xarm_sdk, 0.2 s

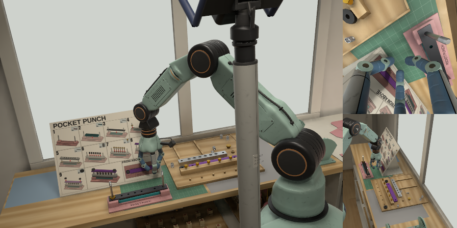R 491 253 79, 0 0 -100, -31 95 0, 26, tips 0 -21 147, 18 10 147, -18 11 147. Base. Camera -601 646 787, 84 -38 -38, -44 -90 -7
arm.set_servo_cartesian([491.3, 252.9, 78.8, -179.8, 0.0, -161.8])
arm.set_gripper_position(154)
arm.move_thumb(0.0, -21.1, 147.1)
arm.move_index(17.9, 10.1, 147.0)
arm.move_middle(-17.9, 10.9, 146.8)
base.move(0.0, 0.0, 0.0)

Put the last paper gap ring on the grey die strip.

arm.set_servo_cartesian([505.1, 199.5, 76.8, -179.5, -0.1, -161.8])
arm.set_gripper_position(155)
arm.move_index(18.0, 10.0, 147.0)
arm.move_middle(-18.2, 11.3, 146.6)
base.move(0.1, -0.2, 0.0)
